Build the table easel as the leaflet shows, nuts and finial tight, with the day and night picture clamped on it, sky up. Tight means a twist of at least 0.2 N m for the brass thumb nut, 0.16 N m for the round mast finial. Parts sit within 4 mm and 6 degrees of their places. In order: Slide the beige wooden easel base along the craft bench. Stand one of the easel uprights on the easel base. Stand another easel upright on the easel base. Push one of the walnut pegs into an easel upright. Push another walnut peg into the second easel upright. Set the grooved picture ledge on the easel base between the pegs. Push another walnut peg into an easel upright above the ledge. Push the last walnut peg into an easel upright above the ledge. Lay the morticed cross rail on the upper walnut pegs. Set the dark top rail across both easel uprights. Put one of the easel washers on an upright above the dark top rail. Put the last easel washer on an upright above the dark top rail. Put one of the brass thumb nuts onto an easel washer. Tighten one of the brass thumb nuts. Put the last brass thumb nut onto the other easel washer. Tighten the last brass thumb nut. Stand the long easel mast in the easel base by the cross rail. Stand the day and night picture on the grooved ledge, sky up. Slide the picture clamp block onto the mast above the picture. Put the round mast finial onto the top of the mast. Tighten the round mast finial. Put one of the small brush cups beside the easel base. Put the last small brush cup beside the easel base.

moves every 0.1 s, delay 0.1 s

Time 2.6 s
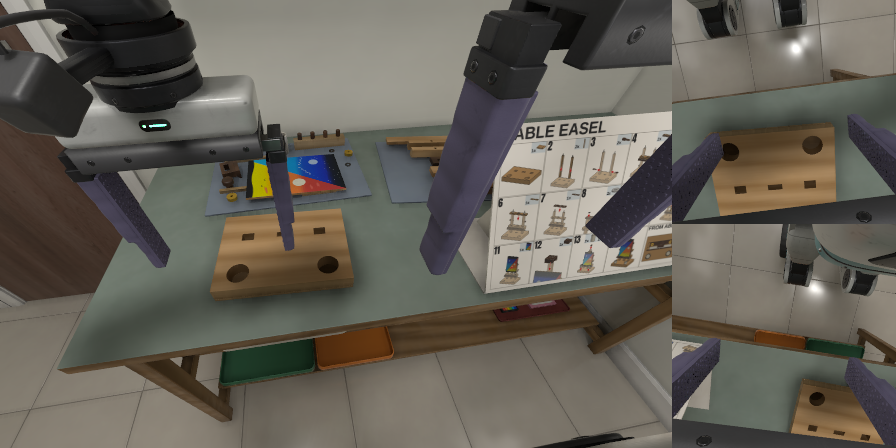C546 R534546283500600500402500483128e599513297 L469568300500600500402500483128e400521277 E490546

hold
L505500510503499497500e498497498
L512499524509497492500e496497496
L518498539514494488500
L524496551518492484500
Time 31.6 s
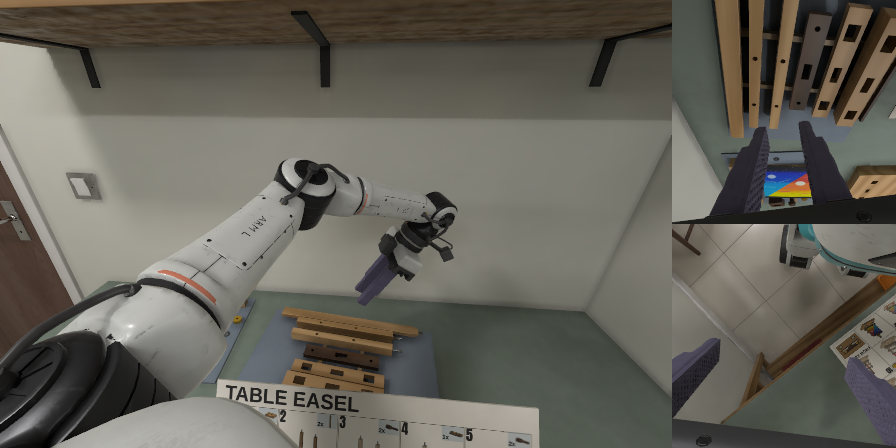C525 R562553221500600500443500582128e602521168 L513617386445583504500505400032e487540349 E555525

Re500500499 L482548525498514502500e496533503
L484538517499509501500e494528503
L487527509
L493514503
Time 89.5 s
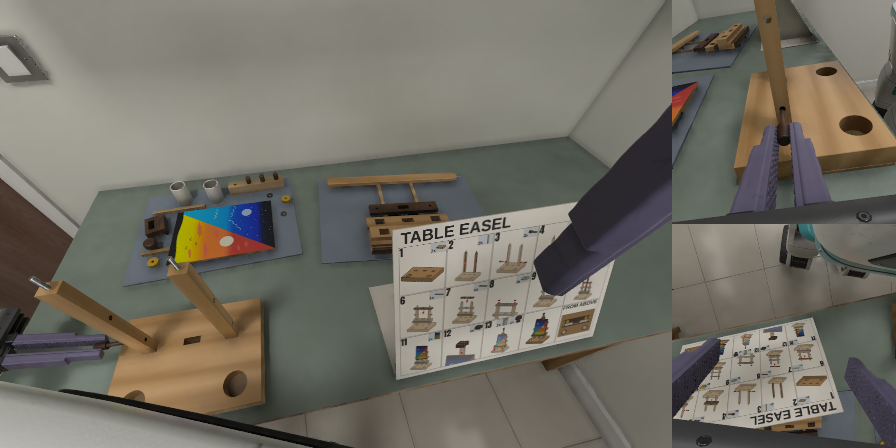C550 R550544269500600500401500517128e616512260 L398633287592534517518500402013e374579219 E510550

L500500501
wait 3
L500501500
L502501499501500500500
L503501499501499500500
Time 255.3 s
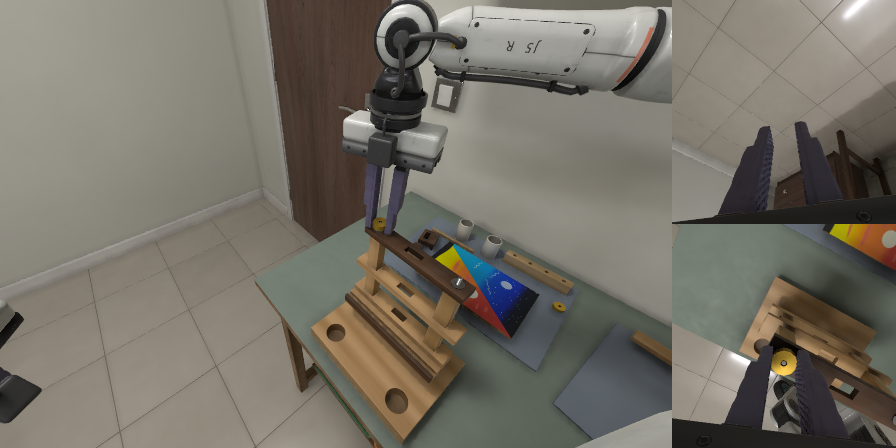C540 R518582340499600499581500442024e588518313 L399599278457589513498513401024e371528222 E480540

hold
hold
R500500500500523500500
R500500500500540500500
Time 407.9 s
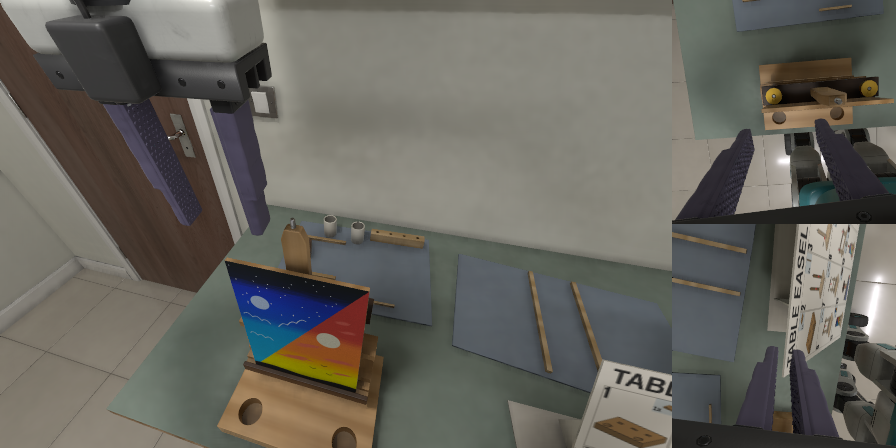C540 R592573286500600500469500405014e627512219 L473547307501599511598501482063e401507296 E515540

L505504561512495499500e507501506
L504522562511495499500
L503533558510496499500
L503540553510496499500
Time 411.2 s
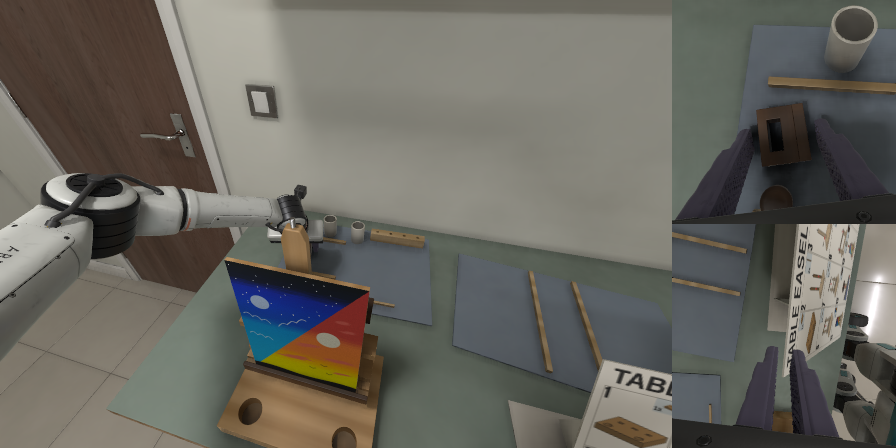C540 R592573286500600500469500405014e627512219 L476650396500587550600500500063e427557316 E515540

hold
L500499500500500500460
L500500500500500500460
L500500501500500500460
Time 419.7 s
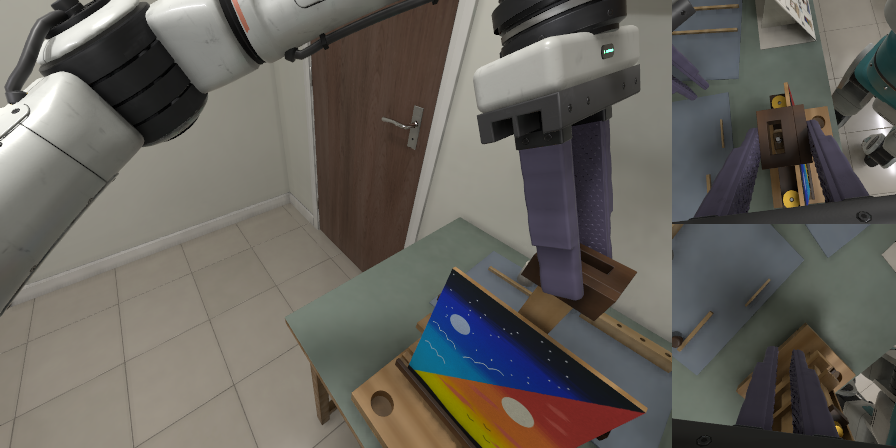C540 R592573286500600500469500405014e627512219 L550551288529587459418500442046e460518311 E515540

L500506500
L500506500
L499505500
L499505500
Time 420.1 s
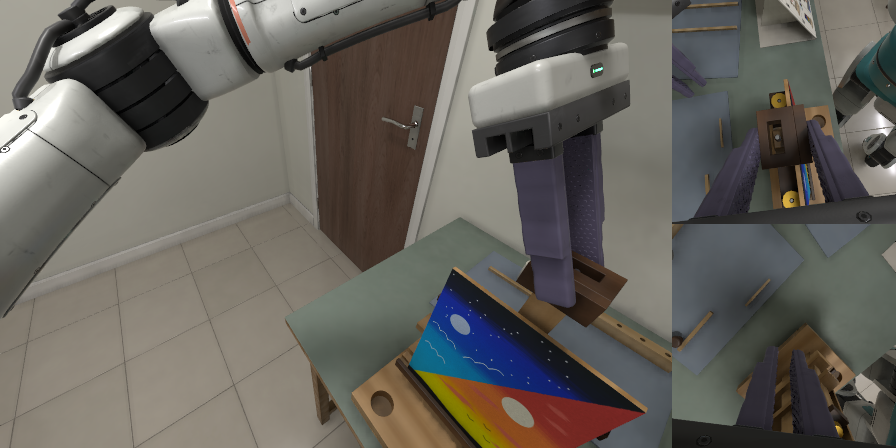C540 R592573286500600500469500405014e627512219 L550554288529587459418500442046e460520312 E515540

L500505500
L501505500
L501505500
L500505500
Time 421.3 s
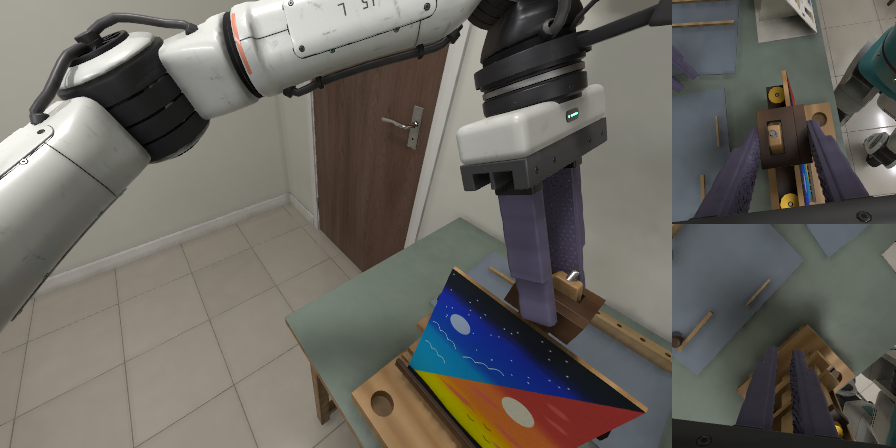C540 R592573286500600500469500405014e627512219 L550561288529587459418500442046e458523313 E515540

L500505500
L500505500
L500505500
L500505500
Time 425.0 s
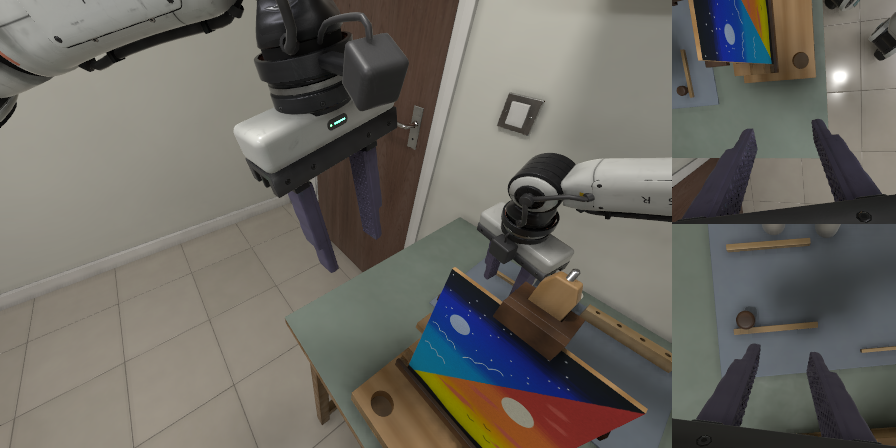C540 R582621340524596513543501410049e602523269 L501566311519598509423520439057e419518310 E515540

R497541538502486494500e479542520 L444516520518497506500e456506480
R502536526502491497500 L456512515514497505500
R505528514502496499500 L470508510510497504500
R504515506 L486504505
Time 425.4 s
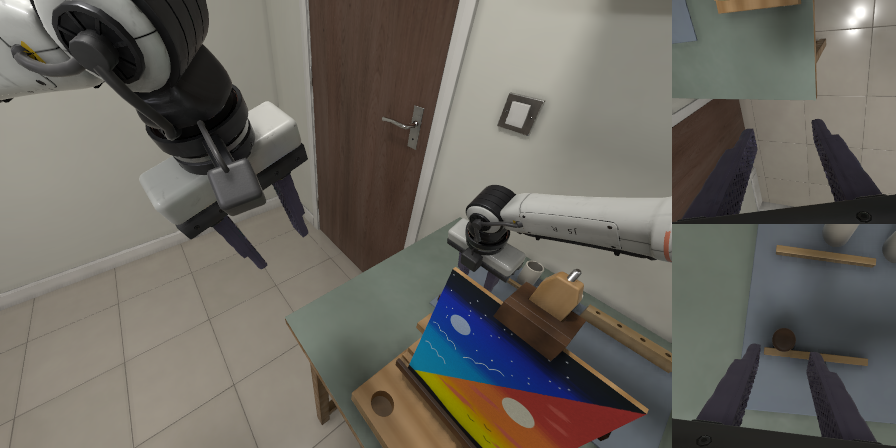C540 R582637353528594519558499419049e592540279 L480572319511594533424530442057e399521302 E515540

L496501501501500501500
hold
hold
R501500500
hold
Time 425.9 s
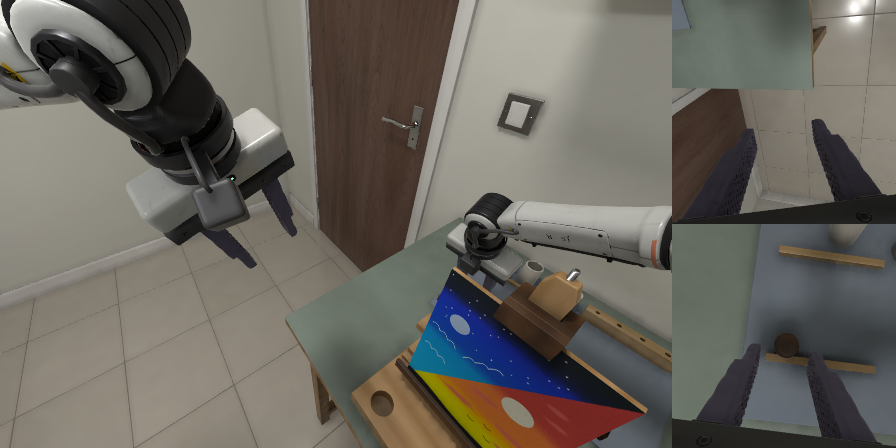C540 R582640354528594520559500419049e591543279 L477572320510593536424530442057e396523301 E515540

R501500500
hold
hold
R501500501
R501502501
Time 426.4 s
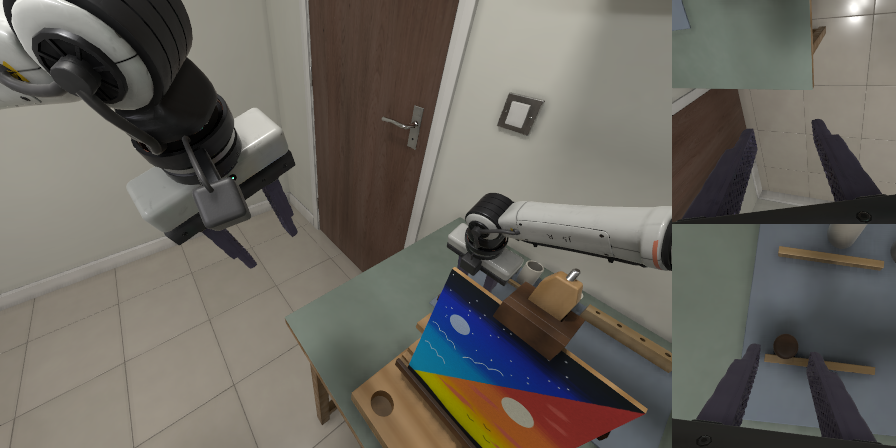C540 R582640354528594520559500419049e591543279 L477572319510593536424530442057e397522301 E515540

R500505500
R501506501
R501505501
R501505501
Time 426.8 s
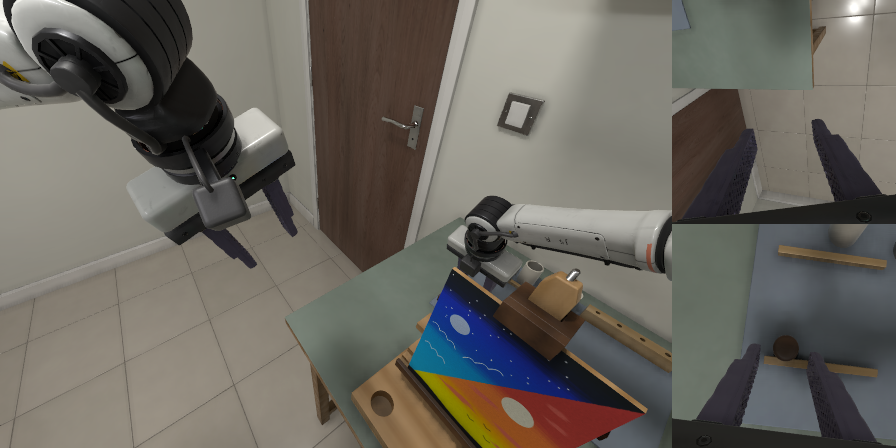C540 R583642355528594520559500419049e591544279 L477572319510593536424530442057e397522301 E515540

R501505501
R501505501
R501505501
R502505501
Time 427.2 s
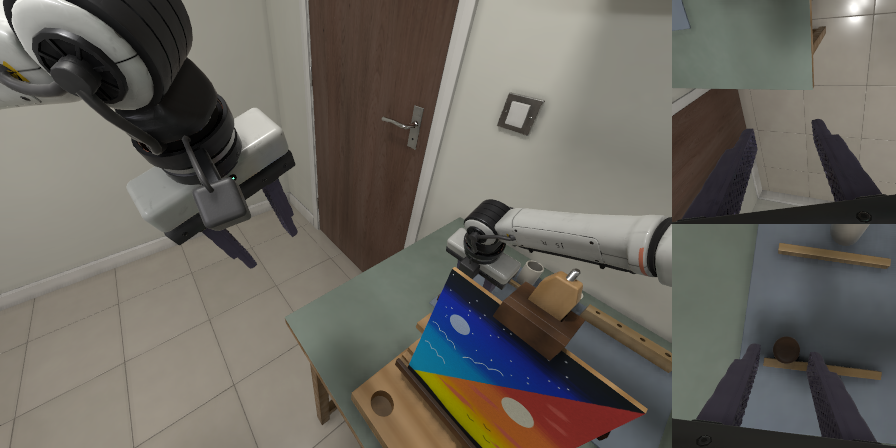C540 R583644355528594520559500419049e590546280 L477572319510593536424530442057e397522301 E515540

R502505501
R502505501
R501505501
R501504501
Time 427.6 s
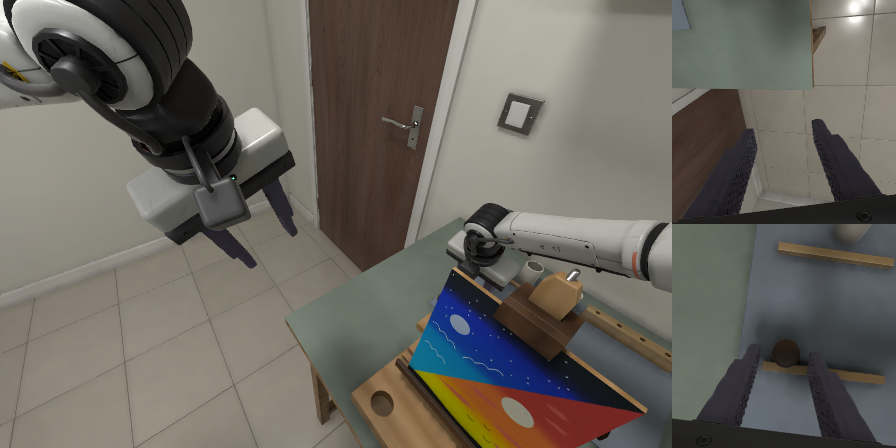C540 R584646355528594520559500419049e590547280 L477572319510593536424530442057e397522301 E515540

R501504501
R501505501
R501505501
R502505501
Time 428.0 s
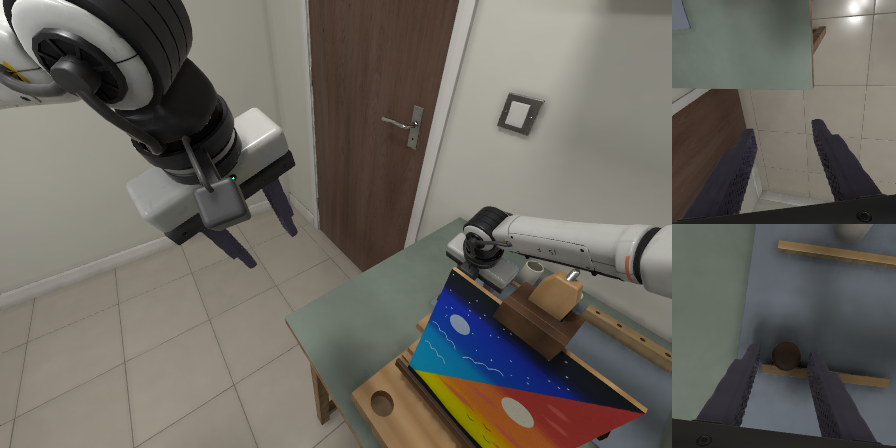C540 R585648356528594520559500419049e589549280 L477572319510593536424530442057e397522301 E515540

R502505501
R501505501
R501504502
R501504502
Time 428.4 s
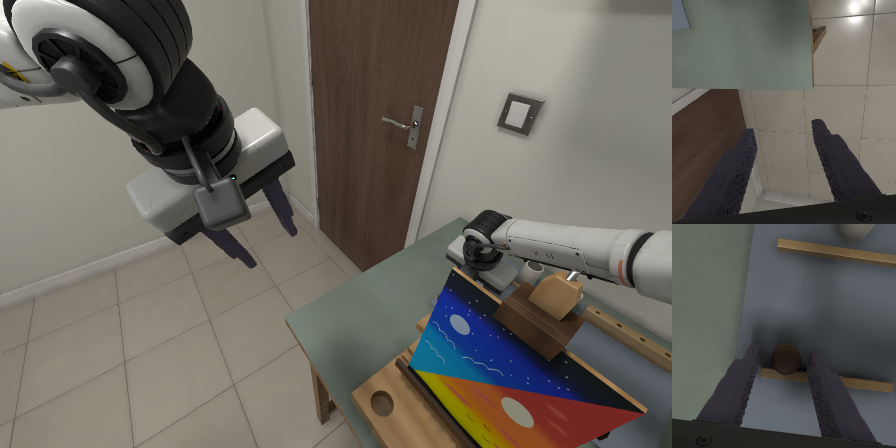C540 R585650356528594520559500419049e588551280 L477572320510593536424530442057e397522301 E515540

R502506501
hold
hold
hold
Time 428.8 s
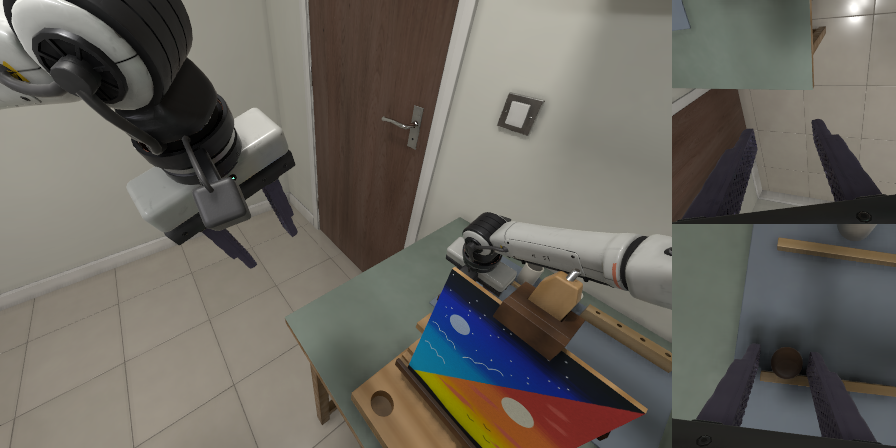C540 R586652357528594520559500419049e588552281 L477572319510593536424530442057e397522301 E515540

hold
R500500500
R499500500
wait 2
R500500500500500500460
R500500500500500500460
R500500500500500500460
hold
R500500500500500500470
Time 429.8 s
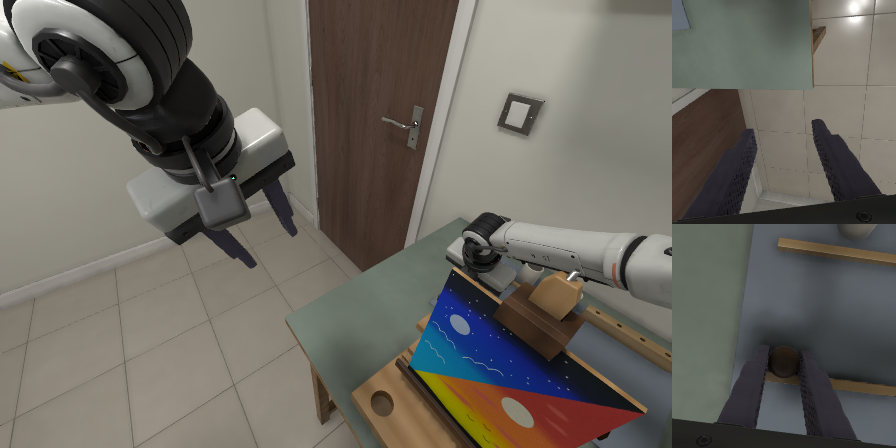C540 R586652357528594520559500419029e588552281 L477572319510593536424530442057e397522301 E515540

hold
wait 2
R500489500
R500477500
R499466499500499500500
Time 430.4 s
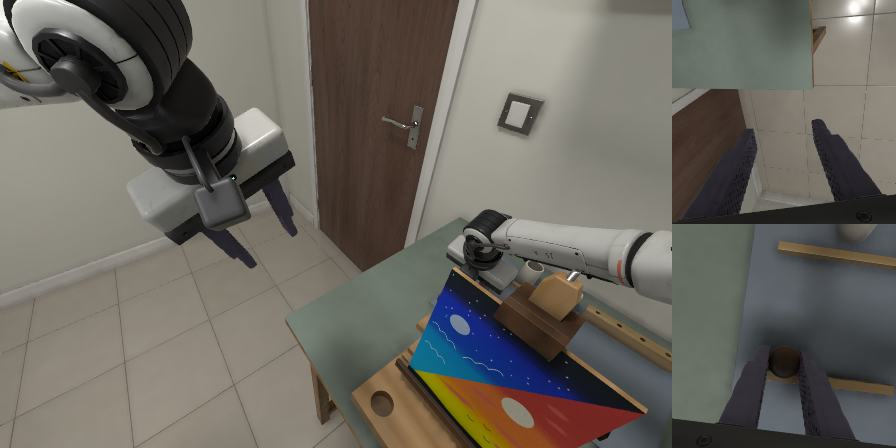C540 R586649357528594520559500419029e588551280 L477572319510593536424530442057e397522301 E515540

R498460496499498500500
R495455490499493500500
R490452482499488500500
R487449476500483500500e525457477
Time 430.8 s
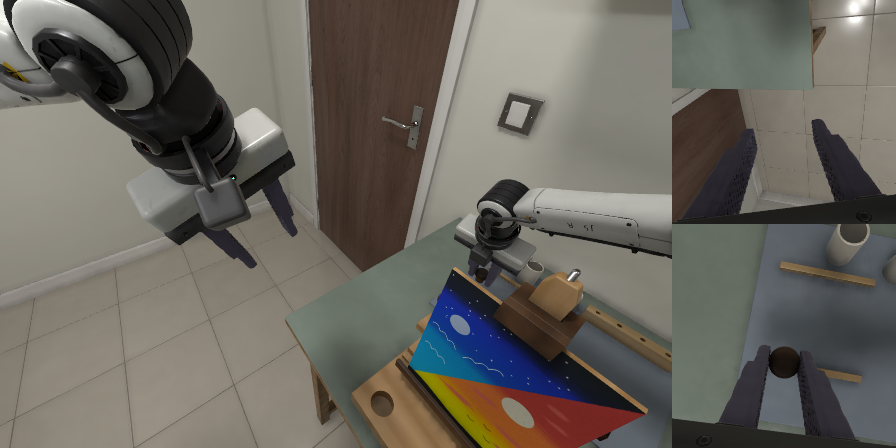C540 R584630354526594523565500424029e594539277 L477572319510593536424530442057e397522301 E515540

R485448473499481500500
R485449471498480500500
R484449471499480500500
R484449470499480501500
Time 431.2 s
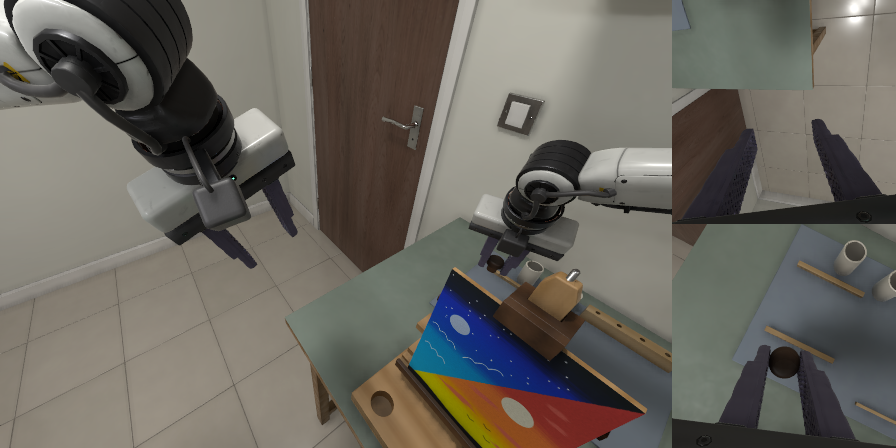C540 R577608342519594529584500446029e605522266 L477572319510593535424530442057e397523301 E515540

R484449470499480500500
R483450469499479500500
R482451468499478500500e512482470
R482451467499477500500e510484471
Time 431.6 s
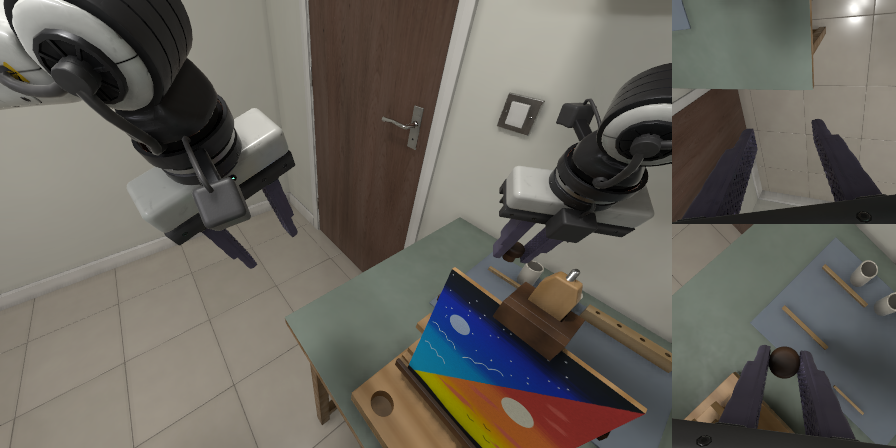C540 R570585328509594534597500474029e613512252 L477572319510593535424530442057e397523301 E515540

R481452466499476500500e509489473
R480454465498476500500e508492475
R480455464499475500500e506493478
R479455463499475500500
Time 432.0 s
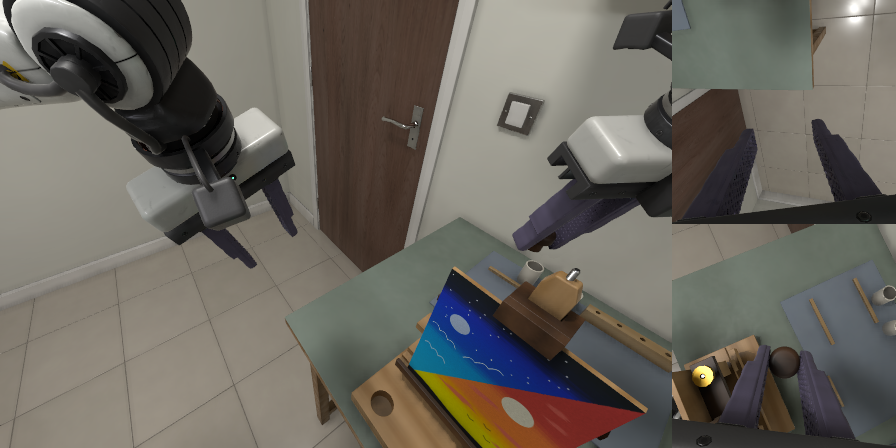C540 R562564313497594535600499510029e618507239 L477572319510593536424530442057e396522301 E515540

R479456462499474500500
R479459461499474500500
R481466463499476501500
R486487474498483501500
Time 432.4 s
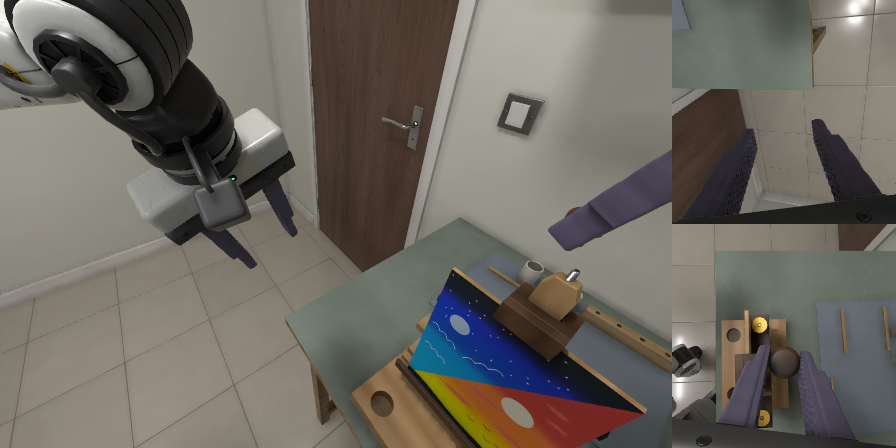C540 R553546296485594532589498546029e620505231 L477572319510593536424530442057e397523301 E515540

R492507487498490500500
R497510495
R499504499500499501500
hold
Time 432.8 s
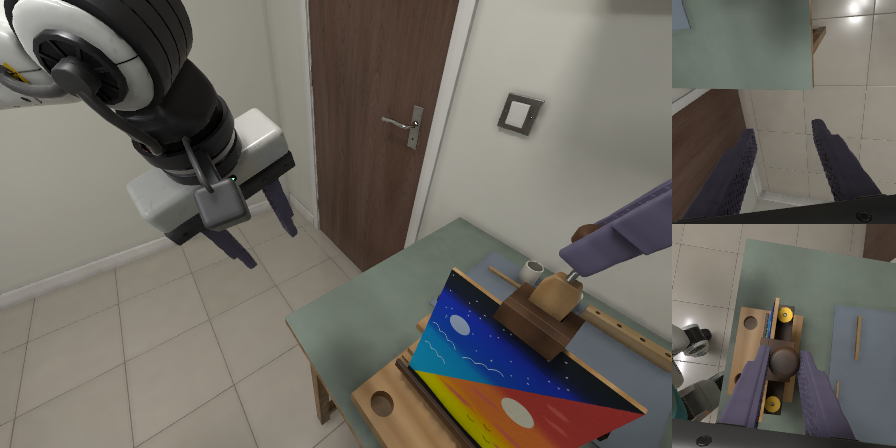C540 R550546291481594528582499558029e621506230 L477573319510593536424530442057e396523301 E515540

hold
hold
R500501500
R501503499
R501504499500500499500
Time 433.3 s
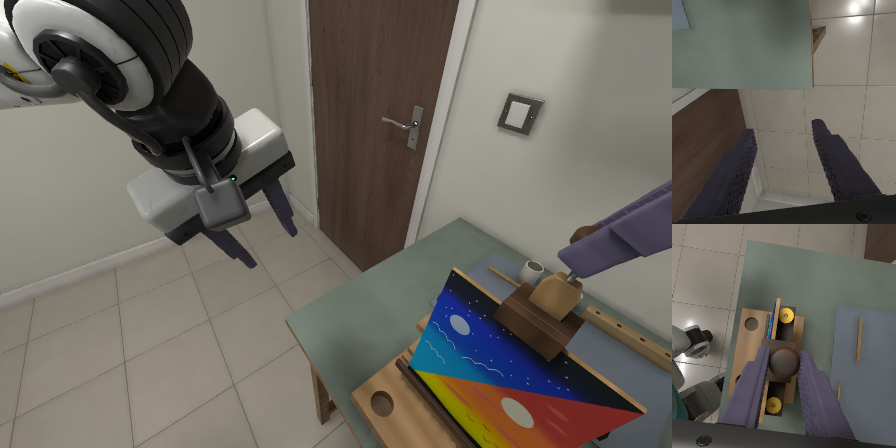C540 R550547291480594528582500558029e621506230 L477572319510593536424530442057e397523301 E515540

R500505499e499498498
R500505500
R500504500
R500505500
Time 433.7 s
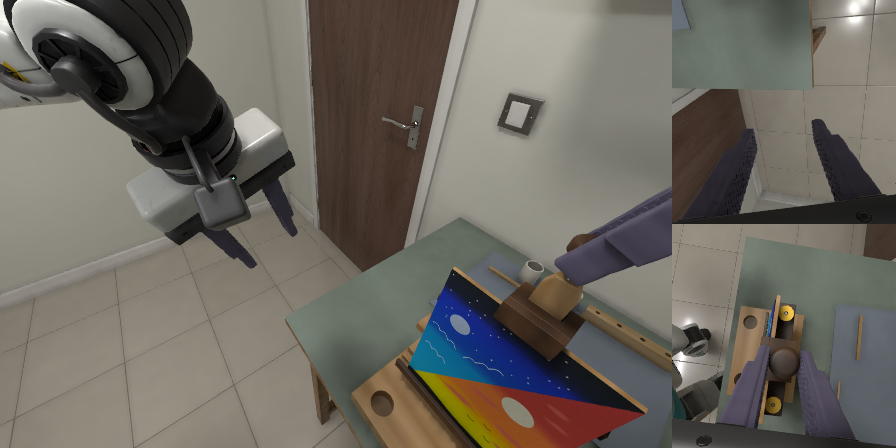C540 R550549290481594528582499558029e622506229 L477572319510593536424530442057e397522301 E515540

R500506500
R500506500
R500504500
R500503500
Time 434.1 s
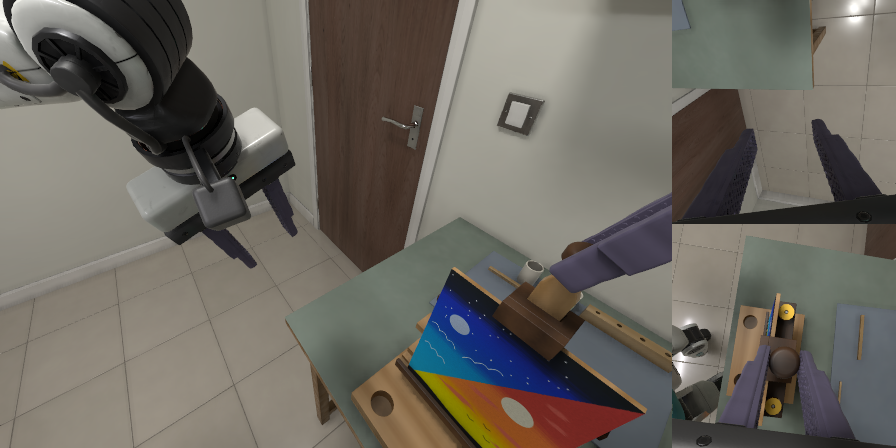C540 R550551290481594528582499557029e622507229 L477572320510593536424530442057e397522301 E515540

hold
R500500501
hold
hold
R500500500
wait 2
R500500500500500500514
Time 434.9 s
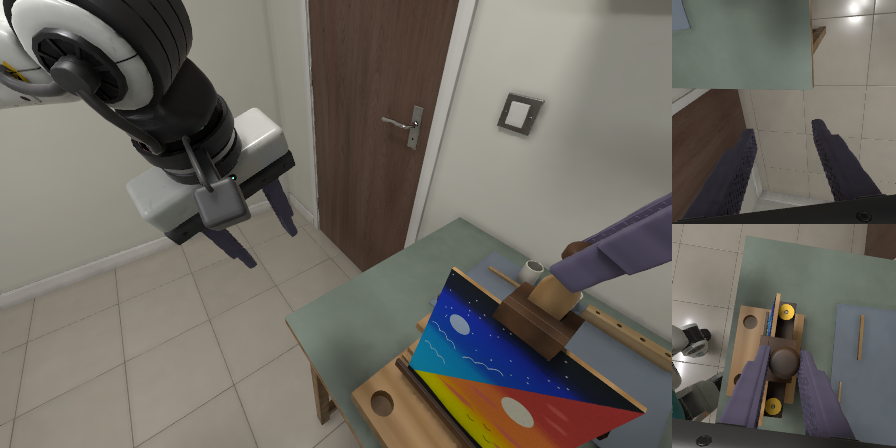C540 R550551290481594528582499558029e622507229 L477572319510593536424530442057e397522301 E515540

R500500500500500500511
hold
hold
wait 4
R500502499491500494500
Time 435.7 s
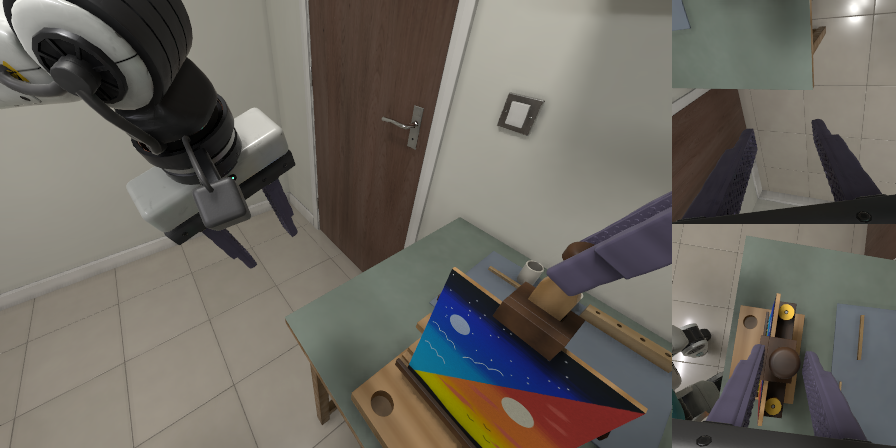C540 R550551290481594528582499558040e622507229 L477572319510593536424530442057e397522301 E515540

R501503499482498488500
R500503500482488485500
R501503500486476486500
R501502499492462492500
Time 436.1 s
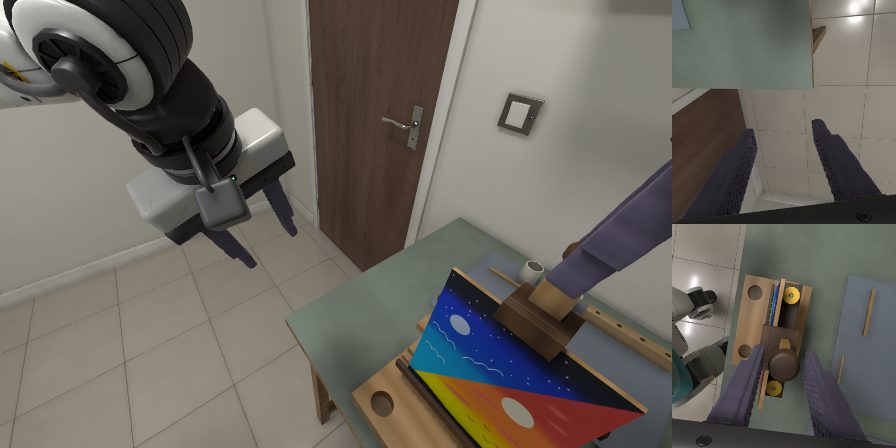C540 R551552290494599508577499564040e614501240 L477572319510593536424530442057e397522301 E515540

R501500499498452497500e498508513
R501500500500448500500
R500500500500447500500
R500500500500447500500e501510508
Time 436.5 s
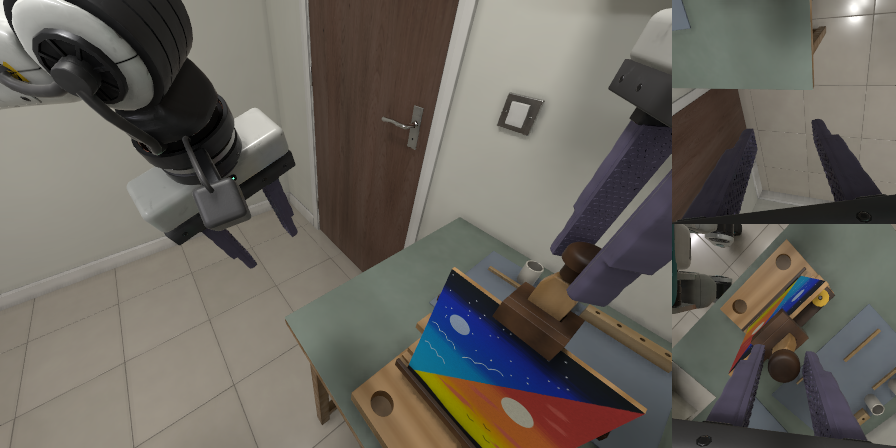C540 R551552290500600500520500598040e611504249 L477572320510593536424530442057e397522301 E515540

R500500500500447500500e500502501
R500500500500447500500e500501501
R500500500500447500500e500500500
R500500500500447500500e500500500
